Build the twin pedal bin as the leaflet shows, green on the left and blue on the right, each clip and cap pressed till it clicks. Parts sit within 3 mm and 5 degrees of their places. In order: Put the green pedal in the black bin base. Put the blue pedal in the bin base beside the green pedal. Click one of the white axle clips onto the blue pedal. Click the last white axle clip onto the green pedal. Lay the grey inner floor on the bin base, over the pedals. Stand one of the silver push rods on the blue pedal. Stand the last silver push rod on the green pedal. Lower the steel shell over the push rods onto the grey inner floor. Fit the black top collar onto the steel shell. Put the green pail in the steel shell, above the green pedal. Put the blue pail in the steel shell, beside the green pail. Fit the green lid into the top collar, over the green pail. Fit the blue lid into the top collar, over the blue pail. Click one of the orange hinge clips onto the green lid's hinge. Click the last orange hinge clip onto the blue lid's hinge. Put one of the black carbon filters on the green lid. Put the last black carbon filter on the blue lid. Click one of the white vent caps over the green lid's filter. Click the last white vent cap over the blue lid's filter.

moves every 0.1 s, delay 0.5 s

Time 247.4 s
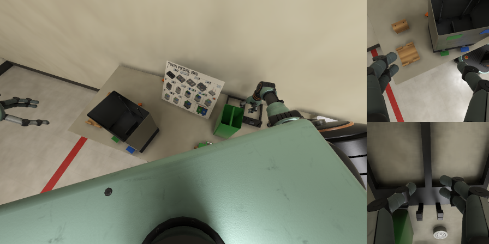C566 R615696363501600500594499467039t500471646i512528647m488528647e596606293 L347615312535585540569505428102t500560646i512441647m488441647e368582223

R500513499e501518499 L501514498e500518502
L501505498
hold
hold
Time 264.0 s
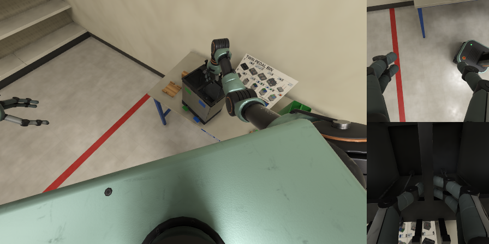C566 R545657395500600502435498576010t500487645i512514646m488514646e556601314 L347615311535585540569505428102t500560646i512441647m488441647e369581223

R501503499e499502501 L502503498e501505503
R501503499e499501501 L502502499
R501499499e499498502 L502498499
Re499497501
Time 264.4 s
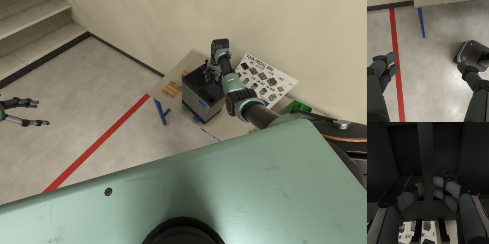C566 R545656395500600503435498576010t500487646i512514646m488514646e556601314 L347615311535585540569505428102t500560646i512441647m488441647e368582223

L501498499
hold
hold
hold
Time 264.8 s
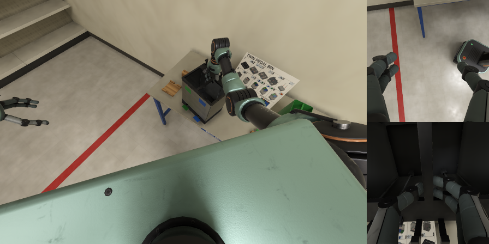C566 R545655396500600503435498576010t500487646i512514646m488514646e556601315 L347615312535585540569505428102t500560646i512441647m488441647e369581223

hold
R502499499
R503499498
R503500498
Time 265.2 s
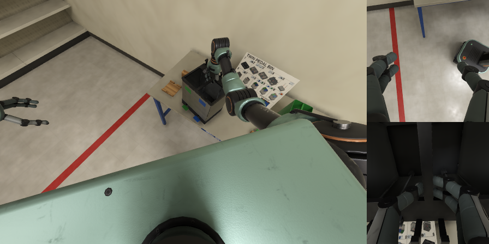C566 R545656395500600503435498576010t500487646i512514646m488514646e556601315 L347615311535585540569505428102t500560646i512441647m488441647e368581223

R502501498
hold
R501501498
R501501499
R501502499
hold
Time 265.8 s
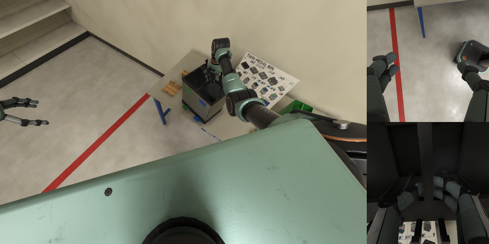C566 R546656395500600503435498576010t500487646i512514646m488514646e557601314 L347615311535585540569505428102t500560646i512441647m488441647e369581223

hold
hold
hold
R502502499
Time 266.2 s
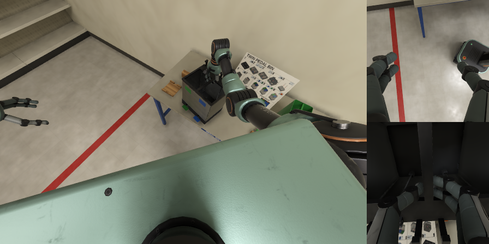C566 R546657395500600503435498576010t500487646i512514646m488514646e556601314 L347615311535585540569505428102t500560646i512441647m488441647e368581223

R502503498
hold
R501504498
hold
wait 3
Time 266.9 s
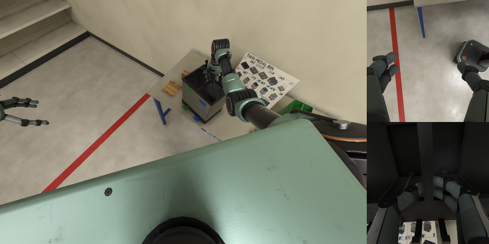C566 R546657395500600503435498576010t500487646i512514646m488514646e556601314 L347615311535585540569505428102t500560646i512441647m488441647e369581223

hold
R502502499
R502500499
hold
R501499499
L502498499
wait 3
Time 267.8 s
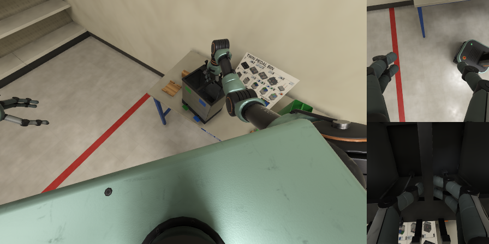C566 R546657395500600503435498576010t500487646i512514646m488514646e556601314 L347615312535585540569505428102t500560646i512441647m488441647e369581223

hold
R501498499
R501497498
R502496498
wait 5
